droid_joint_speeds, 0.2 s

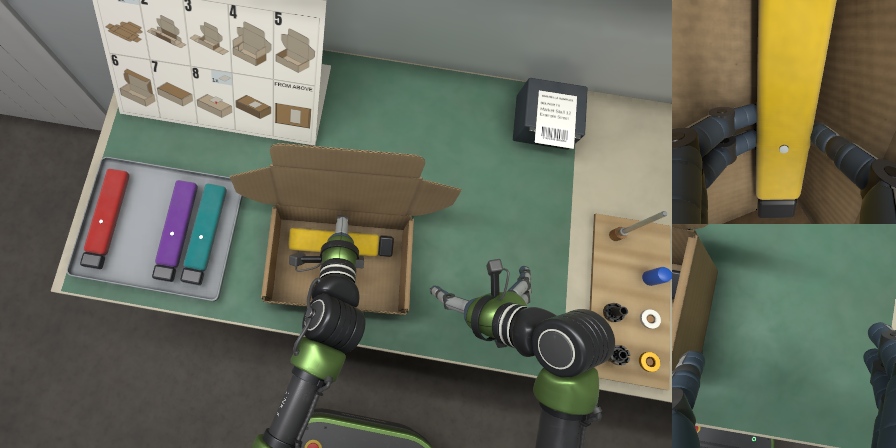R joints -8 5 113 35 -97 79, 557 -96 897, 50 1 -87, 31 -94 17, 126, tips 0 -75 145, 12 74 146, -12 74 147. L joints -13 -1 96 -33 -34 -144, 607 152 793, 45 5 -89, 89 9 45, 38, tips 0 28 145, 12 -27 146, -12 -27 146. Torso joints 604. Base. Camera 391 128 1760, 25 4 -97, 19 -98 1

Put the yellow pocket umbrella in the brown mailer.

[0.00, 0.00, 0.00, 0.00, 0.00, 0.00, 0.00, 0.000, 0.000, 0.000, 0.000, 0.000, 0.000, 0.000, 0.000, 0.000, -0.01, 0.00, -0.01, -0.01, 0.00, 0.01, 0.81, 0.000, 0.000, 0.000, 0.000, 0.000, 0.000, 0.000, 0.000, 0.000, 0.000, 0.000, 0.000, 0.00]
